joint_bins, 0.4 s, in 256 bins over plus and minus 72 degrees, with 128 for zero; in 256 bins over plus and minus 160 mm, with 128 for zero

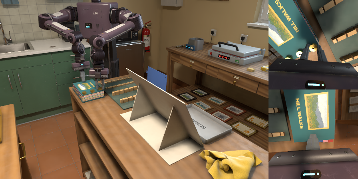R joints 87 4 -105 84 -66 -7 120, 466 82 70, 12 13 -98, 76 -65 0, 0. L joints 89 40 -107 80 -72 2 -35, 544 252 71, 0 0 -100, -26 97 0, 24. Torso joints 831. Base. Camera 1556 823 603, -85 -29 -43, -32 95 0

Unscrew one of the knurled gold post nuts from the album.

128 128 128 128 128 128 128 0 128 128 128 128 128 128 219 46 129 128 128 128
